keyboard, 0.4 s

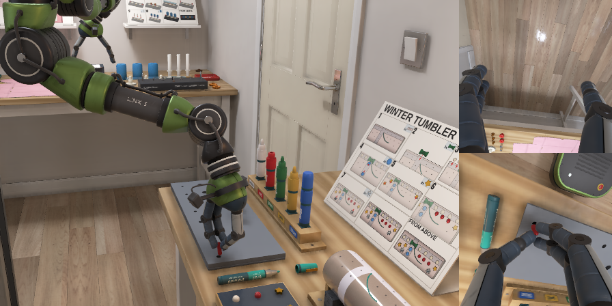R -5 484 849, -7 99 7, -68 -10 73, 0, tips 0 -8 145, 12 9 147, -12 4 145. L -518 280 1857, 0 100 0, -93 0 -36, 126, tips 0 75 145, 12 -74 147, -12 -74 147. Base. Camera 519, 1 33 94, 100 -2 0

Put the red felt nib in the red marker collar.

R> r5 w1
